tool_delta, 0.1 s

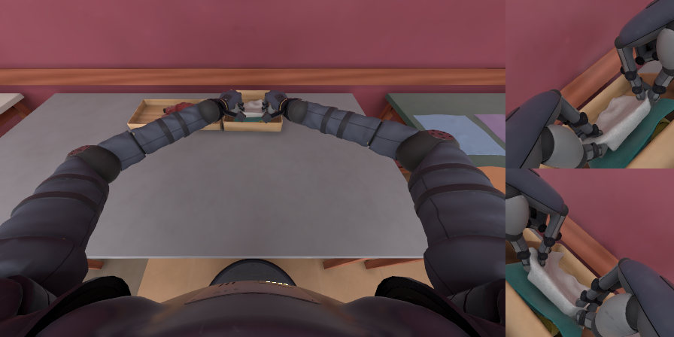R 57 436 617, -21 86 47, -34 -52 79, 0, tips 17 37 125, 25 50 126, 7 49 125, -10 43 56, -22 42 51. L -52 436 617, 22 85 47, -30 52 -80, 1, tips 14 -35 126, 24 -50 126, 5 -52 126, -10 -43 56, -22 -42 51. Base. Head 0 54. Camera 507, 0 81 58, 100 0 0

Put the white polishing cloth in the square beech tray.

R500501500501500500511t498495498i499513501m500514500r500498506l500498505 L500500499499500500509t502504498i500486502m501489499r500502506l501502505
